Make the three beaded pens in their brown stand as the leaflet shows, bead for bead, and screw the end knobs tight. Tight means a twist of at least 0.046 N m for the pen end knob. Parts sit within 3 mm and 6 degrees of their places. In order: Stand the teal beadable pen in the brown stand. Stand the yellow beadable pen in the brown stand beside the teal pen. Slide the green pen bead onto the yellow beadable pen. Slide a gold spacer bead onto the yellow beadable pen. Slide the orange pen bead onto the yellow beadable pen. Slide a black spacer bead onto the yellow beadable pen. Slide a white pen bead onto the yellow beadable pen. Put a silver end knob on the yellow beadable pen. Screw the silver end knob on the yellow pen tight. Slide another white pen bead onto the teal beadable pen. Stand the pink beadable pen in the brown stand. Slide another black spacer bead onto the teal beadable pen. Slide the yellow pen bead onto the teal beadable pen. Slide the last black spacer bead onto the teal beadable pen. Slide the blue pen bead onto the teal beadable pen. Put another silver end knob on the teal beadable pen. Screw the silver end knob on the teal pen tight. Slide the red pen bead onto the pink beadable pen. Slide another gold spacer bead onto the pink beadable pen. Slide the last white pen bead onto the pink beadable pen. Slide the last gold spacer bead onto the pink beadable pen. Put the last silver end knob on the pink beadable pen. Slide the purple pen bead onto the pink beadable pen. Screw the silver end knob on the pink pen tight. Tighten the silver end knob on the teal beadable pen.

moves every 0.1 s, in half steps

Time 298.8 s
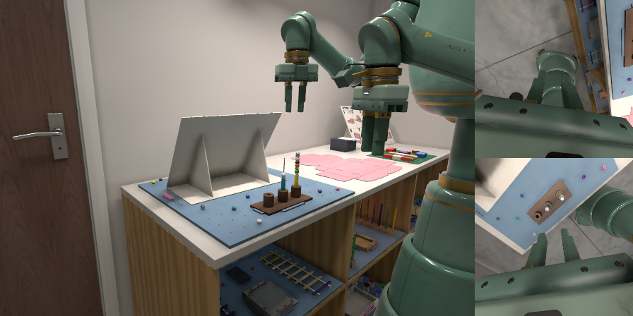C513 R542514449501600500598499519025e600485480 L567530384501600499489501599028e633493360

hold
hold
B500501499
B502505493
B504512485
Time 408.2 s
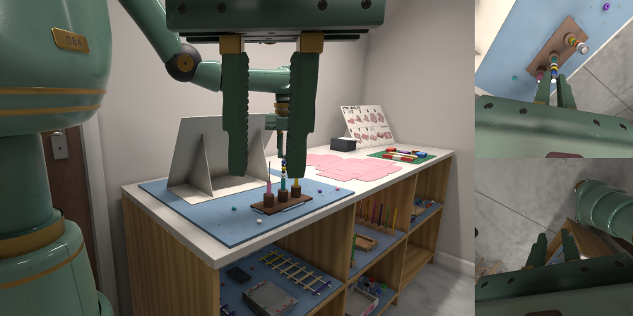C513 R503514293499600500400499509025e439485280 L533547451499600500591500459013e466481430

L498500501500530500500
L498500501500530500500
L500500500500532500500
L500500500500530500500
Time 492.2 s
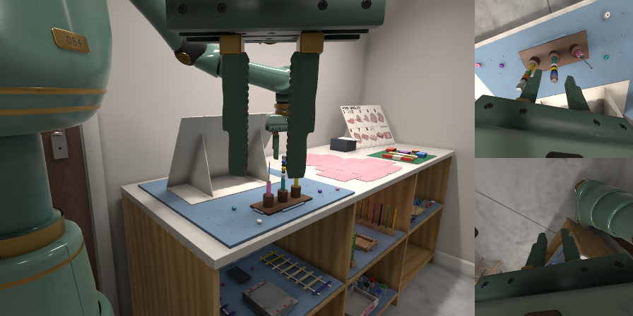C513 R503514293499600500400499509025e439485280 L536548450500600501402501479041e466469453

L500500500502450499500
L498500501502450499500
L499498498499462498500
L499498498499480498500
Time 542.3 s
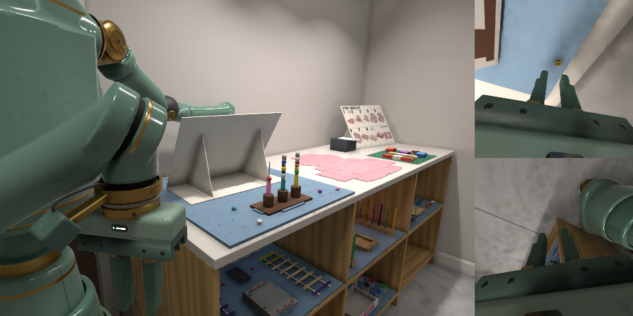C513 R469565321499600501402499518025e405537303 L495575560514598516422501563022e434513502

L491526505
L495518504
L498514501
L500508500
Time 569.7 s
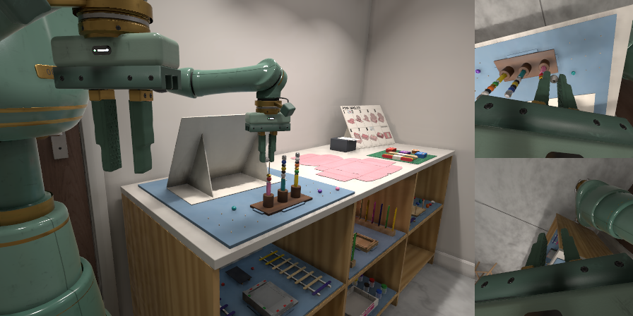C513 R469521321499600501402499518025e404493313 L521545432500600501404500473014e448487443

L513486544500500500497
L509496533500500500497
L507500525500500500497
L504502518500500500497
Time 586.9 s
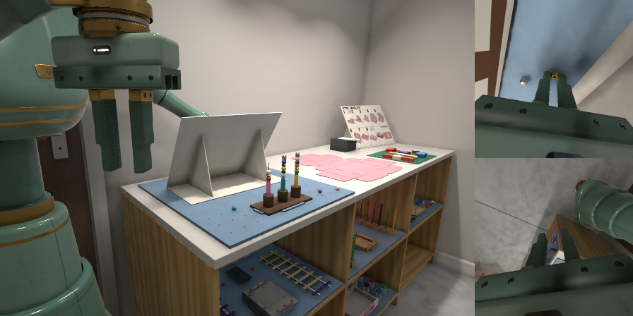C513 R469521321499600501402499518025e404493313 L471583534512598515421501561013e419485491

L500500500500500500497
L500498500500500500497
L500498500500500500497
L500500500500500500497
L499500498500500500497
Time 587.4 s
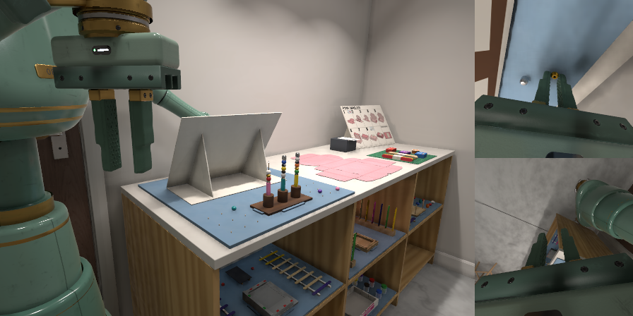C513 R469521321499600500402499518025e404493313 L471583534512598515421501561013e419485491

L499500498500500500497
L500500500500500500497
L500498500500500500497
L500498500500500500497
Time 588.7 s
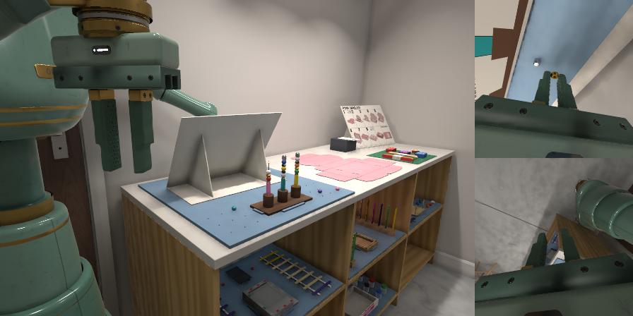C513 R469521321499600500402499518025e404493313 L478572536512598515421500561013e417483494

L552436509e520488508
L555432506500500500497
L557428505500500500497
L561426504500500500497
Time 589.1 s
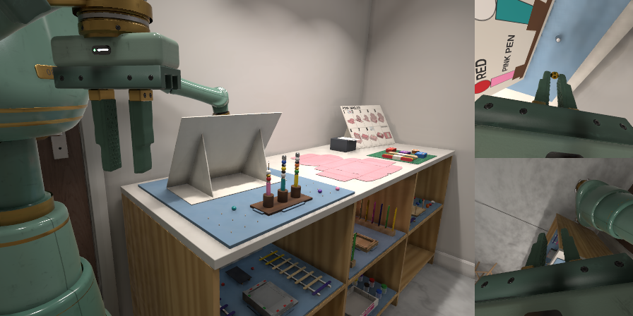C513 R469521321499600500402499518025e404493312 L490557538513598515421501561013e422480496

L562424501500500500497
L561420498500500500497
L559416494500500500497
L557414486500500500497
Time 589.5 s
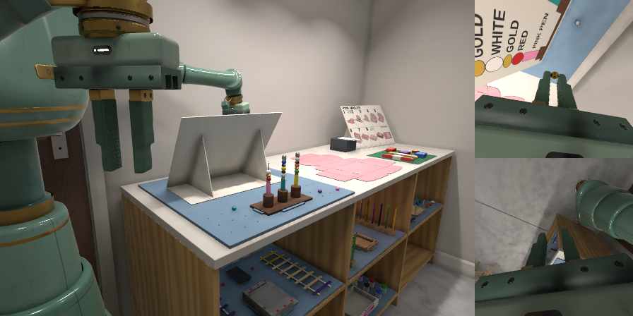C513 R469521321499600500402499518025e404493312 L503540537513598516421501561013e430474498

L555414481500500500497
L553418475500500500497
L552418473500500500497
L553414469498500501497
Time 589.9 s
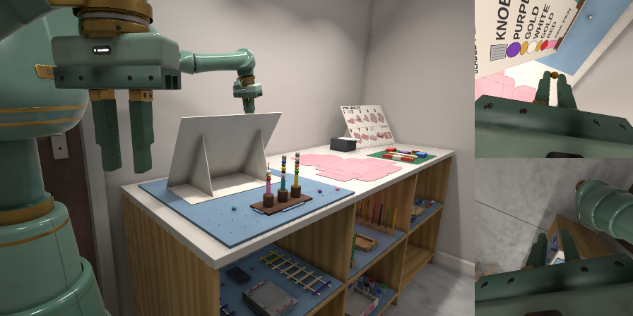C513 R469521321499600500402499518025e404493312 L513524532513598516421501561013e438469498

L548420462498498501497e550480480
L545432454500498500497
L545448442500498500497
L542466428500496500497
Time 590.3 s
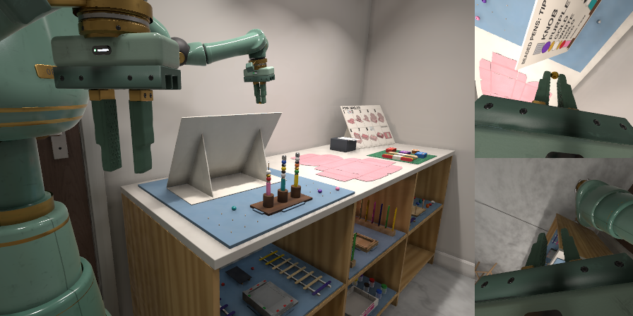C513 R469521321499600500402499518025e404493313 L525508521512598516420501560013e448466493

L537482413500494500497
L531494406500494500497
L524502407500496500497
L520510406498496501497
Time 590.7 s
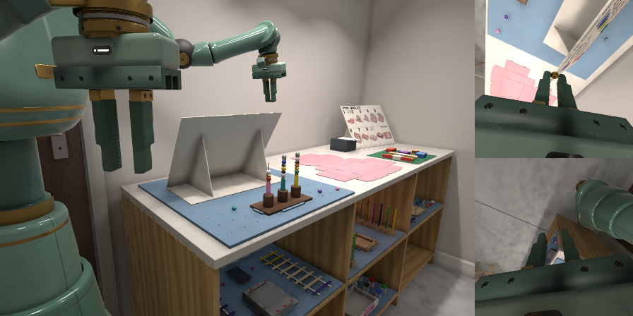C513 R469521321499600500402499518025e404493313 L531507501512598517417500556013e454469484

L511520405498496501497
L500528409500498500497
L490534412500500500497
L485540410
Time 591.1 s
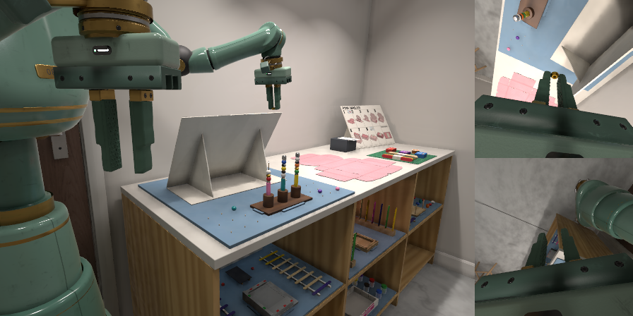C513 R469521321499600500402499518025e404493313 L532513484512598517417500555013e454475475

L482544409e483538453
L482546407
L483546410
L486544414
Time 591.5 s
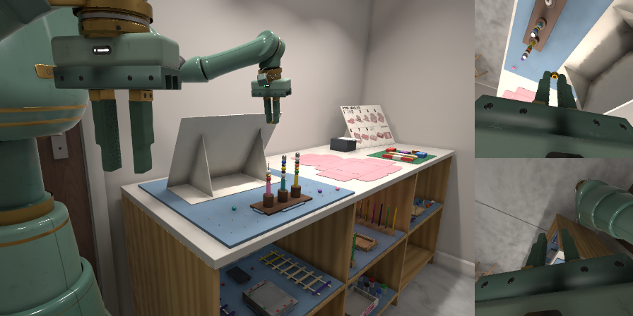C513 R469521321499600500402499518025e404493313 L528524462511598517417500555013e451482465

L487544422
L489544434
L492544448498500501497
L492540460
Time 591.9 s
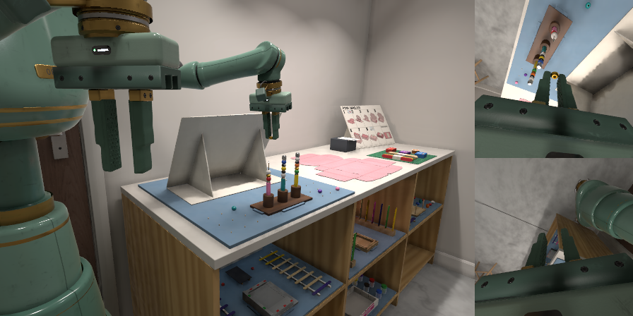C513 R469521321499600500402499518025e404493313 L526533448511598516417500555013e449485458

L492536467
L494534472
L496530476
L495524480
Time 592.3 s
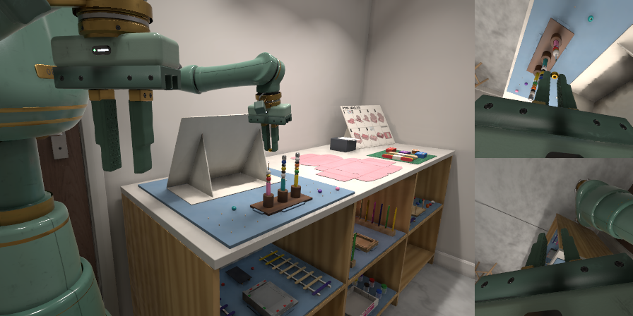C513 R469521321499600501402499518025e404493313 L525541442511598516417500555013e449486456

L495516487
L497510492
hold
L500500500
L500500500
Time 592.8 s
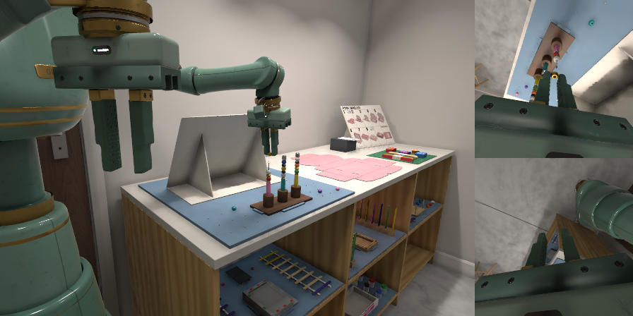C513 R469521321499600501402499518025e404493313 L525543441511598516417500555013e449486455

hold
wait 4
L497504499
L496508499
L494510500
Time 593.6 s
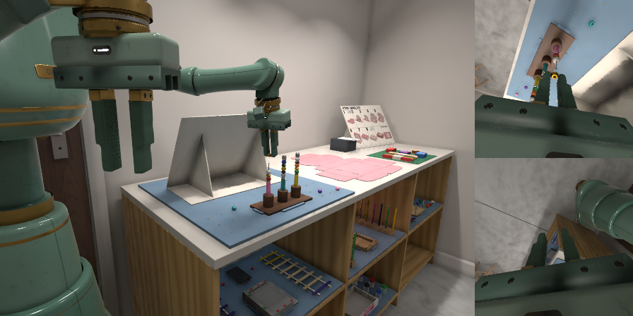C513 R469521321499600501402499518025e404493313 L524544441511598516417500555013e449486455

L494510502
L498508501
L497506499
hold
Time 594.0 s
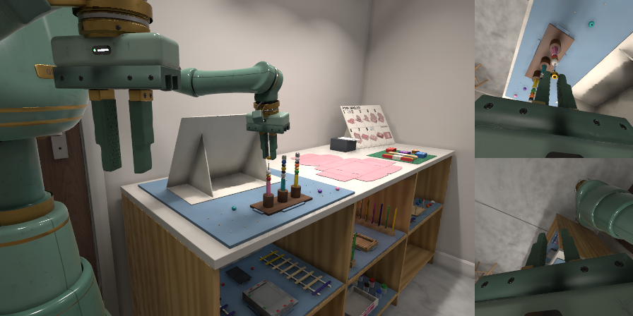C513 R469521321499600501402499518025e404493313 L524546441511598516417500555013e448487455

hold
L500498500502500499497
L500498500502500499497
L500500500500500500497
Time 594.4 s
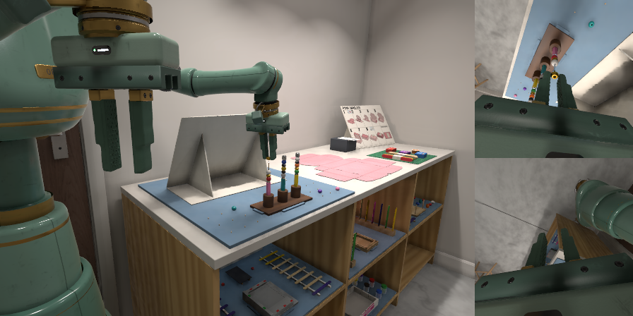C513 R469521321499600501402499518025e404493313 L524546441511598517417500555013e448487455

L500500500500500500497
hold
L500498500499500498497
L498498501499500498497
L498500501500500500500
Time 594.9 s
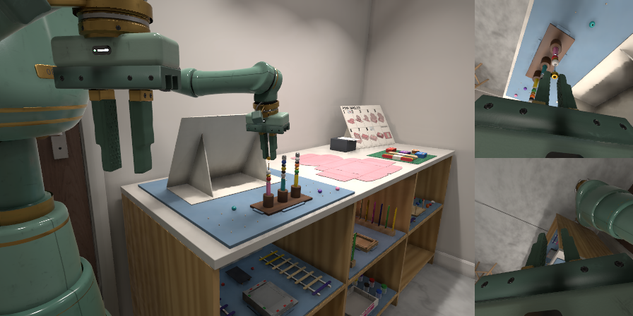C513 R469521321499600501402499518025e404493313 L524546441512598516417501555013e448487455

L498500501501500502497
L500500500500500500497
L500498500500500500497
hold
L500498500500500500497
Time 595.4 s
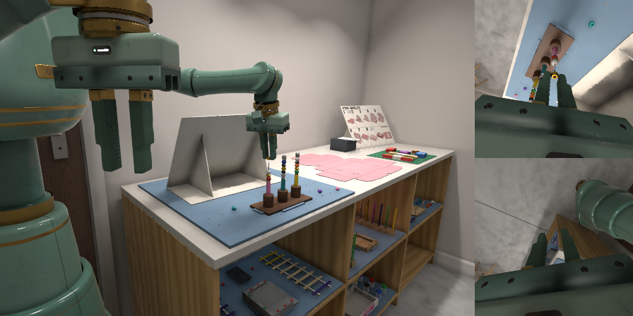C513 R469521321499600501402499518025e404493313 L524546441511598517417500555013e448487455

L500500500500500500497
L502500499500500500497
L502500499500500500497
L499502498500500500497
L499502498500500500497
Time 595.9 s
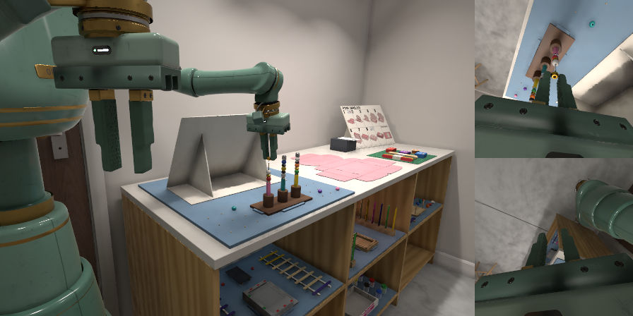C513 R469521321499600501402499518025e404493313 L524546441511598517417500555013e448487455

L500504500500500500497
L500504500500500500497
L498506501
L498506501499500498497
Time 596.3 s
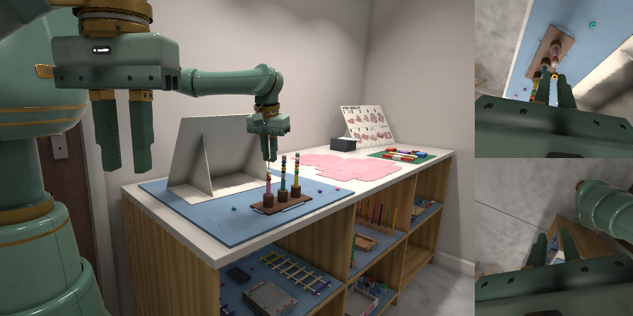C513 R469521321499600501402499518025e404493313 L524547441511598517417500555013e449486454

L498506501499500498497
L500508500
L500510500500500500497
L500508500500500500497
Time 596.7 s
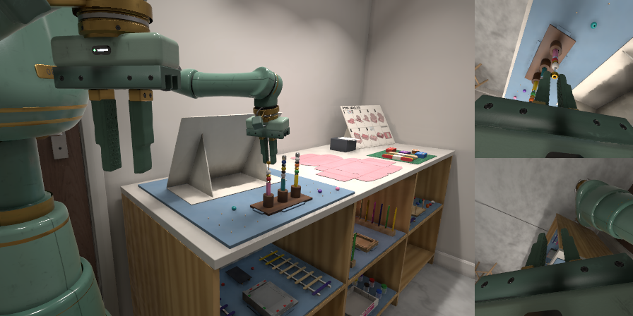C513 R469521321499600501402499518025e404493313 L524549441512598516417501555013e448487455

L499508498500500500497
L498508501500500500497
L498508501500500500497
L500510500500500500497
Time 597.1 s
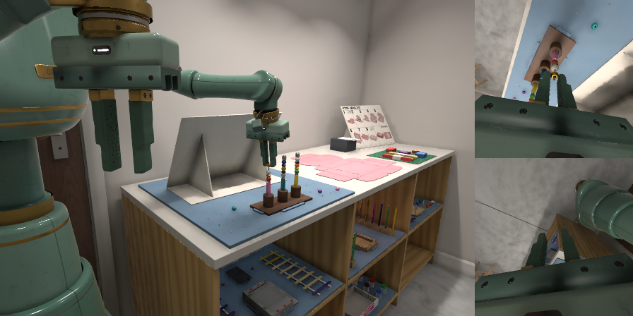C513 R469521321499600501402499518025e404493313 L524551441512598516417501555013e448487454

L500510500500500500497
L500508500500500500497
L500504500500500500497
L498502501500500500497
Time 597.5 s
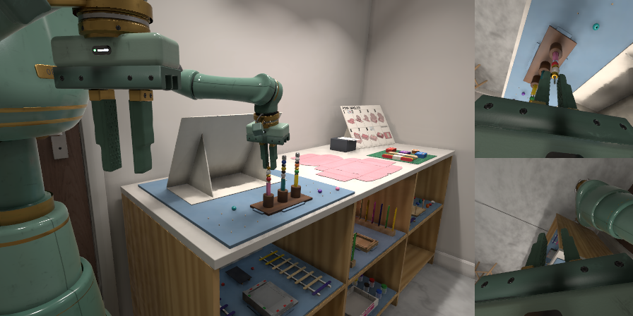C513 R469521321499600501402499518025e404493313 L524553441511598517417500555013e449486454

L498500501500500500497
L498498501500500500497
L500498500500500500497
L500500500500500500513
hold
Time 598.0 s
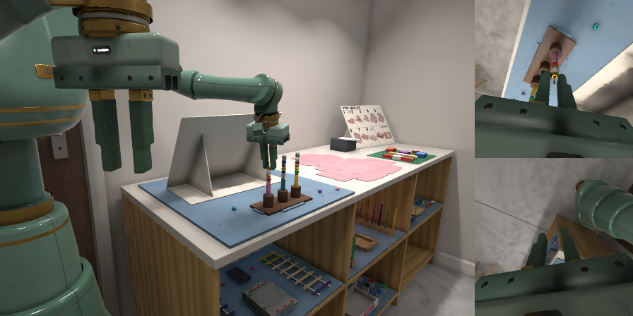C513 R469521321499600501402499518025e404493313 L524553441511598517417500555013e449486454

hold
hold
hold
hold
hold
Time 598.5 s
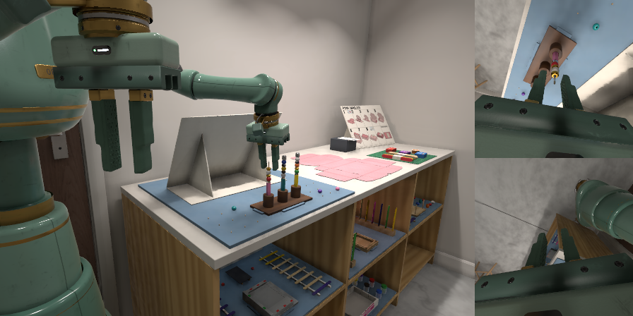C513 R469521321499600501402499518025e404493313 L524553441511598517417500555026e449486454

hold
L498494501
L500488500
L500480500
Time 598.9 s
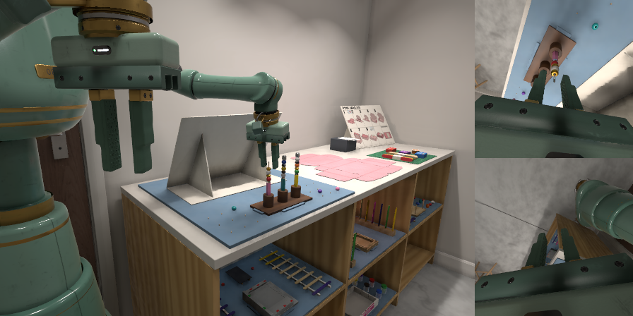C513 R469521321499600501402499518025e404493313 L524551441511598516417500555026e449486454

L500470500
L499460504
L501452510500500500503
L506446523
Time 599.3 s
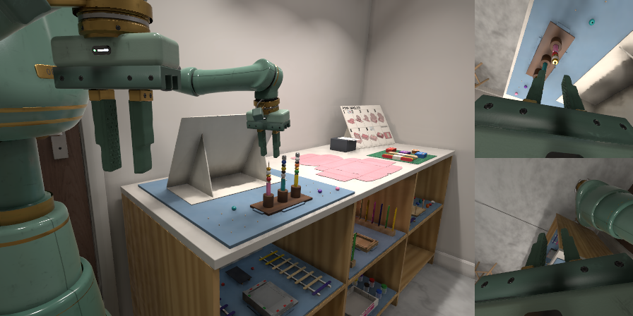C513 R469521321499600501402499518025e404493313 L524544441512598516417501555030e448487455

L512440534500500500497
L516436545498498501500
L516434556498494501500
L514438563497490503497
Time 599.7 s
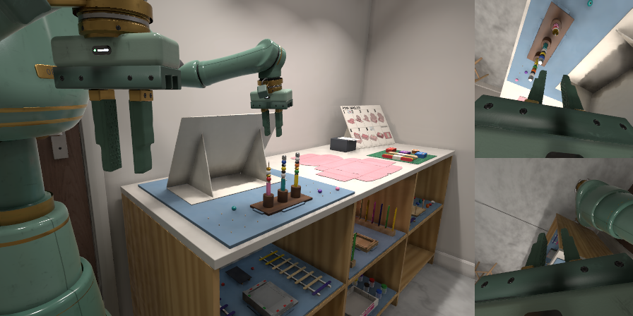C513 R469521321499600501402499518025e404493313 L528529453511598515415501553023e450484459

L510442569495484504500
L504452571492476503500
L500458572492472503500
L498462573491468503500e515484512
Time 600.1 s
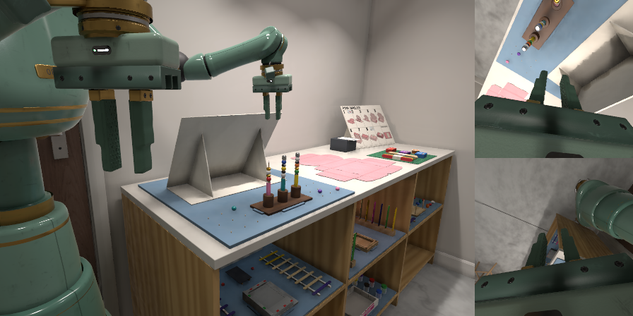C513 R469521321499600501402499518025e404493313 L529519468507599511407502537024e453481464

L498464571491466503500
L496466572491466503500
L496464573491466503503
L491468575491468503500
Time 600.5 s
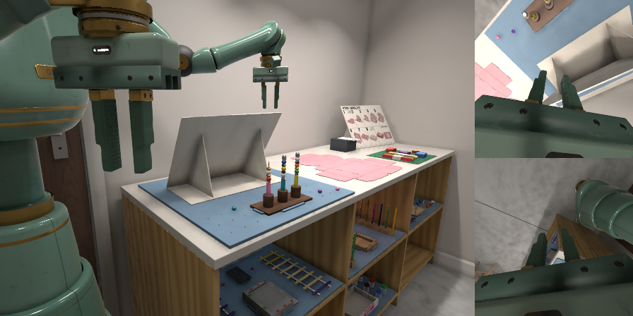C513 R469521321499600501402499518025e404493312 L528511484502600504401502512027e457476468

L487474577492472503497
L477484580494480502500
L469492585496488501500
L461502588
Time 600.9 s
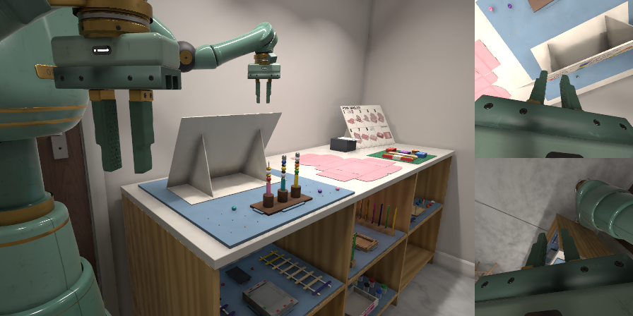C513 R469521321499600501402499518025e404493313 L523509502501600500400501499023e456472476

L459508587
L456520579
L454532569
L452546557500500500503
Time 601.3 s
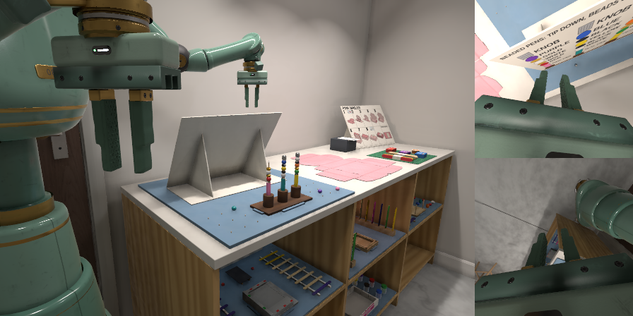C513 R469521321499600501402499518025e404493313 L513514518501600500400501499023e449472486

L451558547
L450570539502500499497
L452576532
L451578528
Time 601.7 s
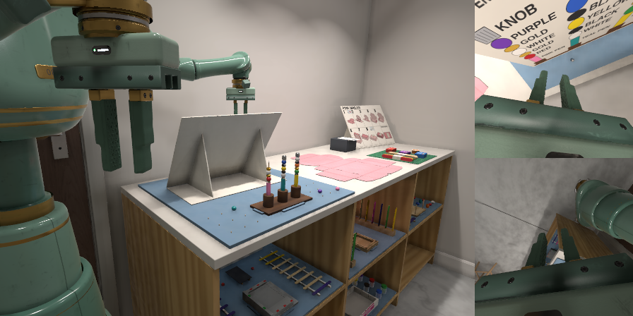C513 R469521321499600501402499518025e404493312 L503530526501600500400501499024e439476491

L452576526
L454570519
L456564513
L458558508500500500503
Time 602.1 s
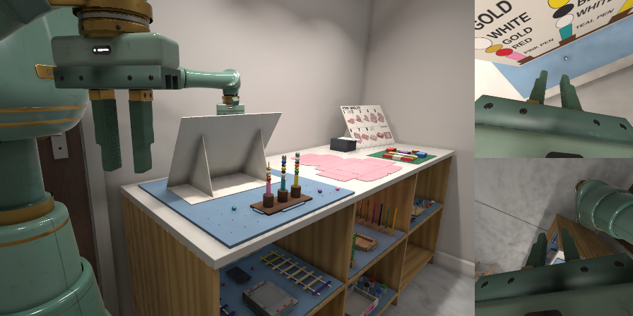C513 R469521321499600501402499518025e404493312 L493545530501600500400501499024e431479492

L460554506
L463552504500500500497
L470548504
L477540502
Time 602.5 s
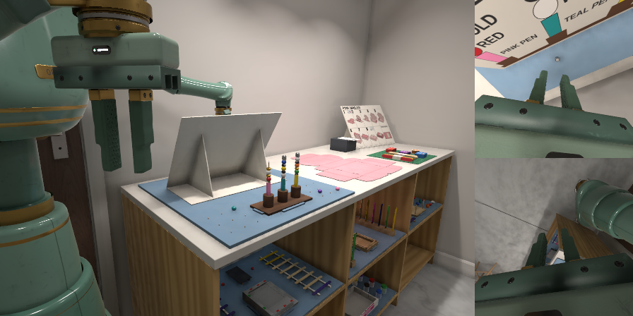C513 R469521321499600501402499518025e404493312 L486556531501600500400501499024e427481492

L485530501
L490520501
L496510499
L497502499500500500503
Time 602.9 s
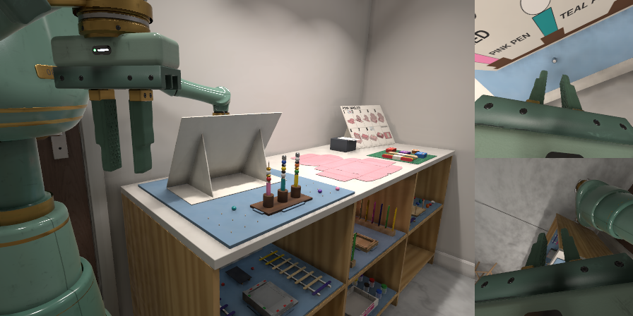C513 R469521321499600500402499518025e404493312 L484560531501600500400501499024e426482492

hold
L500500500500500500497
L500500500
hold
hold
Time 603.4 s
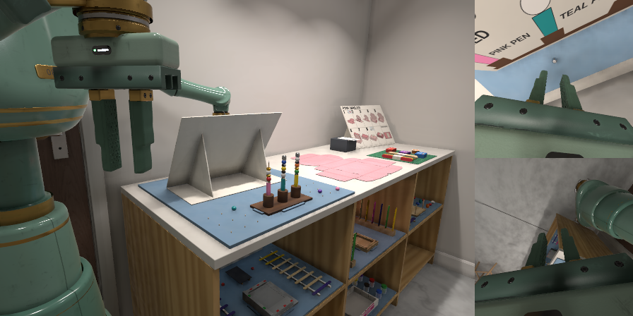C513 R469521321499600500402499518025e404493312 L484560531501600500400501499024e426482492

hold
R498504501e499504498 L497502499
R498518501e499518498 L497514499500500500503e493516505
R499534498e499534496 L497532499e493528511
R500546500e498544501 L500546500500500500497e498532513
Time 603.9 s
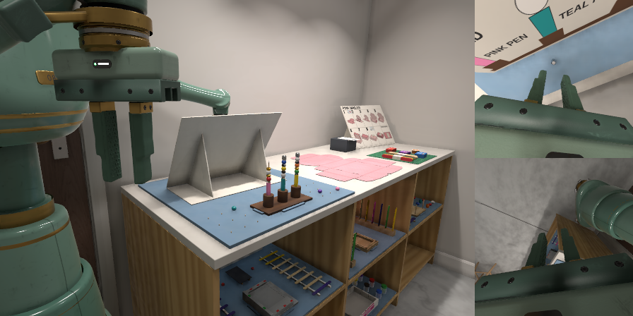C513 R468525321499600501402499518025e403496313 L484563531500600500400500499027e426485493

R500552500e497548510 L501552502e502532512
R500548500e499546503 L501548502500500500496e500534511
R500540500e501542491 L498540501e495536510
R499538498e502540487 L499536498e493536511
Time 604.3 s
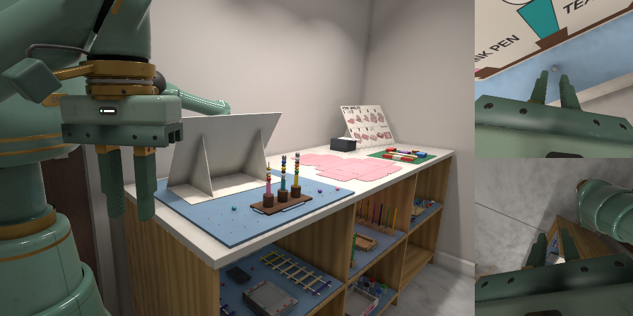C513 R469535321499600500402499518025e403506313 L484573531500600500400500499022e426492495

R499526498e506534475 L500526500e488530515
hold
hold
hold
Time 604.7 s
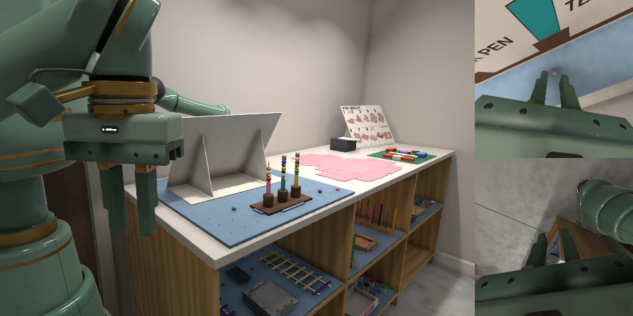C513 R469539321499600500402499518025e404511309 L484577531500600500400500499022e424496497

L499502498
hold
L499502498
L499512498
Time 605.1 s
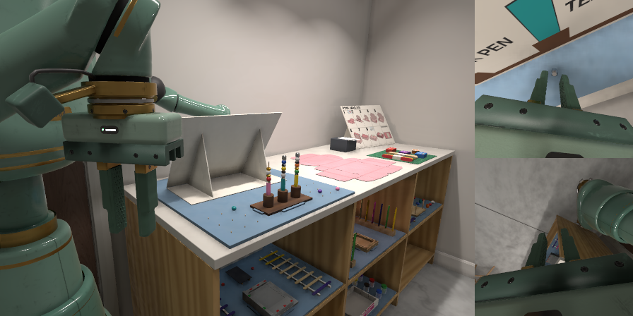C513 R469539321499600500402499518025e404511310 L484577531500600500400500499022e424496497

L499522498
L499526498
L499522498
L498512501
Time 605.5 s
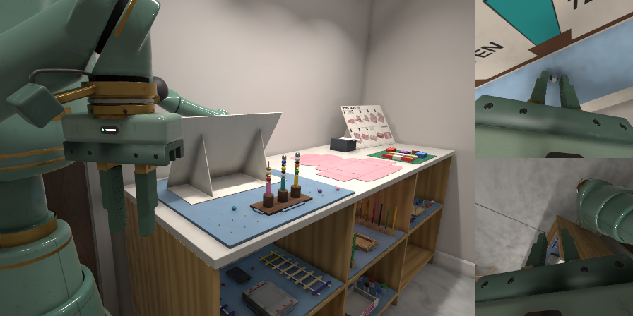C513 R469539321499600500402499518025e404511310 L484583531500600500400500499022e428497495

L500504500
hold
hold
L498498501502500499497
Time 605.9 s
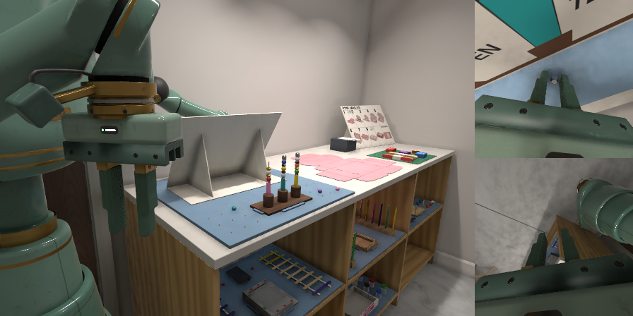C513 R469539321499600500402499518025e404511310 L484583531500600500400500499022e428497495

L498498501502500499497
L500500500500500500497
L500500500
R500500500 L500498500500500500497
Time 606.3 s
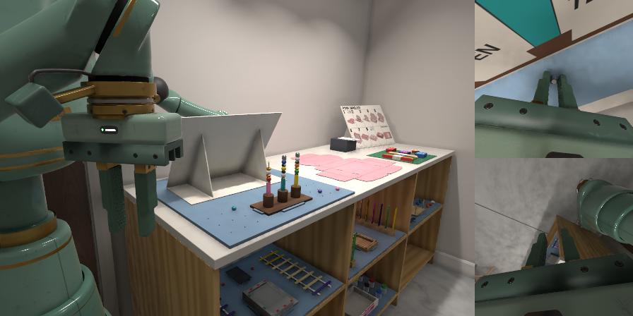C513 R469539321499600500402499518025e404511310 L484583531500600501400500499015e428497495

hold
L500500500500500500497
L500500500
hold
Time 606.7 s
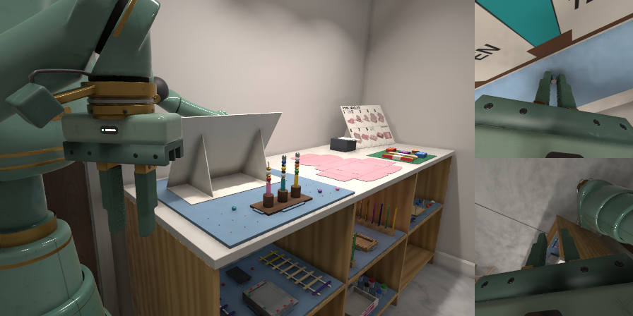C513 R469539321499600500402499518025e404511310 L484583531500600501400500499012e428497495

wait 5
R500498500
R500488500e500490500 L500490500e500484506
R500470500e499472503 L500472500e499466509
R499456498e499458503 L500456500e496454508
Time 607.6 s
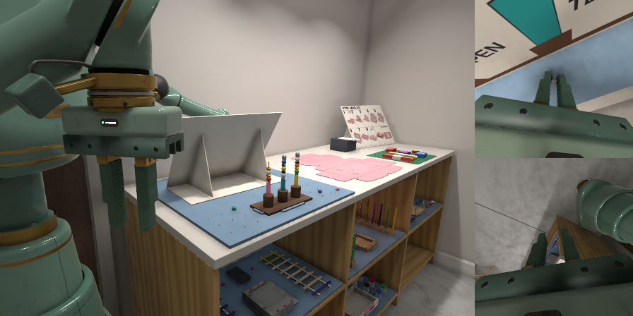C513 R469538321499600501402499518025e404508309 L484582531500600501400500499012e427494496

R497448499e500450489 L499446498e492452507
R498450501e500452489 L497448499e494452506
R500454500e499456498 L498456501e498454505
R500460500e498460511 L500462500e503454501
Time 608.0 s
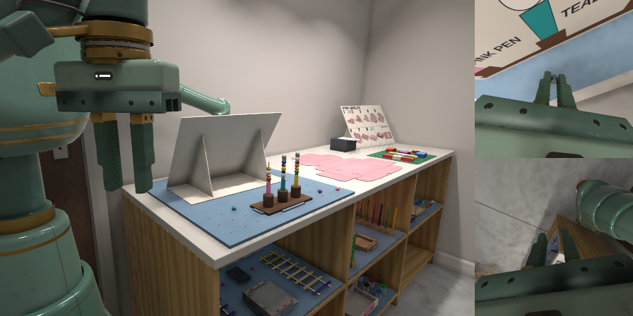C513 R469526321499600500402499518025e404497308 L484570531500600501400500499012e426483497

R500472500e493470534 L500472500e511458496
hold
hold
L499500498
